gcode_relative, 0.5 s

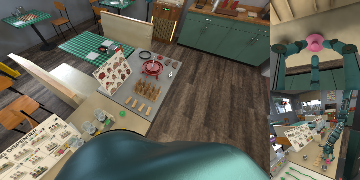R -81 437 44, 0 0 -100, -17 -98 0, 39, tips 0 -28 152, 24 14 152, -24 14 152. Base. Head -25 55. Camera 95 -30 923, 52 -24 -82, -42 -91 0

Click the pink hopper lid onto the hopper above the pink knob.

G91 G1 X-0.4 Y-0.2 Z-12.9 A0.0 B0.0 C0.0 S28.7
M100 (thumb) 0.0 5.0 -1.5
M100 (index) -5.1 -2.6 -1.5
M100 (middle) 4.3 -2.9 -1.3
